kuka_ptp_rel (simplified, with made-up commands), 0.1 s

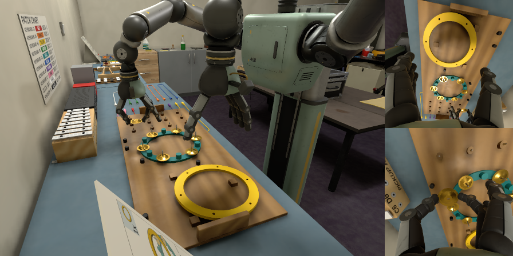R joints 111 7 -122 68 -71 32 -21, 627 -78 916, -3 0 -100, -99 17 3, 37, tips 0 -29 145, 23 78 145, 0 25 146, -23 81 144. L joints 136 43 -128 107 -77 29 -34, 509 281 1012, 0 0 -100, 100 0 0, 126, tips 0 76 145, 23 -74 147, 0 -74 147, -23 -74 147. Torso joints 659. Base. Camera 769 685 1239, -39 -81 -43, -90 44 0

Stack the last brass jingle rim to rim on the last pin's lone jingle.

R: PTP_REL {A1 -0.29, A2 -2.56, A3 0.07, A4 -2.46, A5 -0.41, A6 0.93, A7 0.22}
R: GRIP(22.2)
